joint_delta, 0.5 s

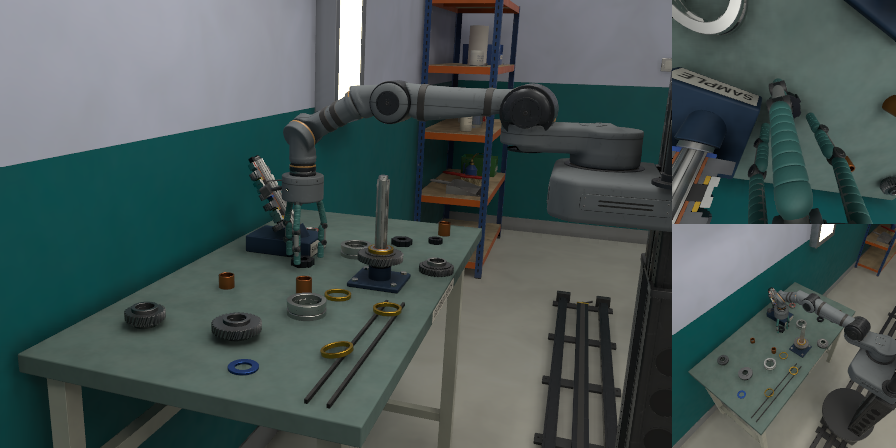R joints -10 13 82 37 -20 72 90, 723 1 28, 0 0 -100, -92 39 0, 77. Torso joints 805. Base. Camera 114 1466 516, 33 -91 -25, -94 -34 2

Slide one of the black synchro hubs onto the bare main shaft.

R494507500508503487504500
